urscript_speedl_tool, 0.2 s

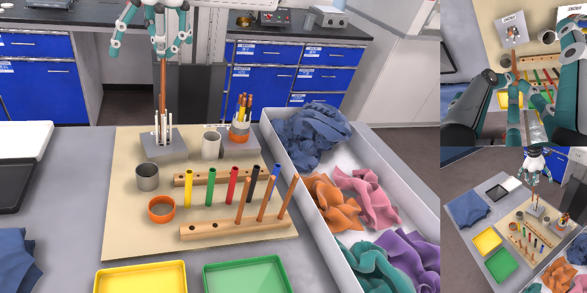R -95 227 575, 0 100 0, 67 0 -75, 5, tips 0 -10 146, 89 -29 145, 7 10 147, -6 7 146, -90 -29 145. Camera 548, 7 63 77, 99 -11 0

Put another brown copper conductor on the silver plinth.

speedl(in_tool([0.021, -0.095, 0.002, 0.00, 0.00, 0.00]), a=5)
rq_move(255)
set_thumb([0.000, 0.000, 0.000])
set_index([0.000, 0.000, 0.000])
set_middle([0.000, 0.000, 0.000])
set_ring([0.000, 0.000, 0.000])
set_little([0.000, 0.000, 0.000])
